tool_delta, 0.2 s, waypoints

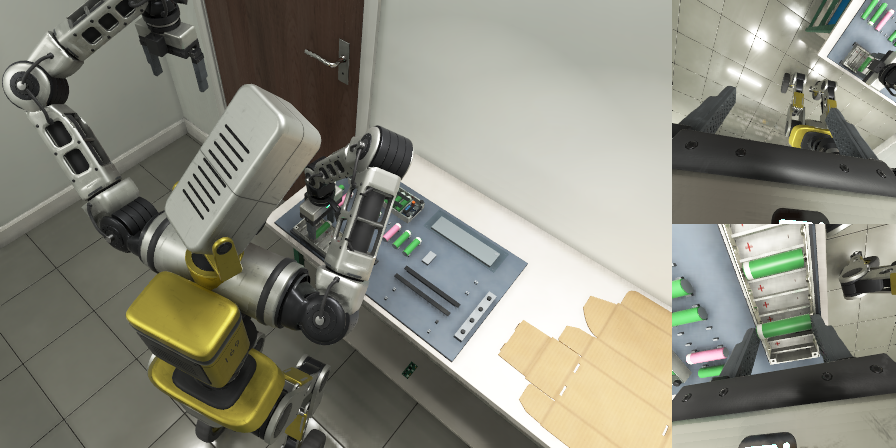R -21 1017 748, 0 100 0, -65 0 -76, 64. L -324 628 854, 0 100 0, 90 0 -44, 110. Base. Camera 1076, 1 80 60, 100 -2 0

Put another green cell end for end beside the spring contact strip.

R500501502500500502490 L500500500 B500500500
